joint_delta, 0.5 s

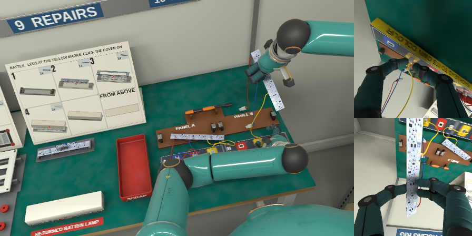R joints 117 63 -75 106 81 -82 -33, 568 -124 261, 48 3 -88, -23 97 -10, 16, tips 0 -19 129, 12 14 131, -12 15 131. L joints 81 10 -71 100 14 -106 34, 477 -103 49, 73 4 -69, -38 85 -36, 25, tips 0 7 142, 12 -17 143, -12 -52 147. Torso joints 436. Base. Camera -82 176 910, 65 -3 -76, -17 -98 -10

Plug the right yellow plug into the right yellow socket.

R484593514598477515551485t500504498i500499500m500495497 L544457444549539413524522t500522503i500489505m500512500 B500500500
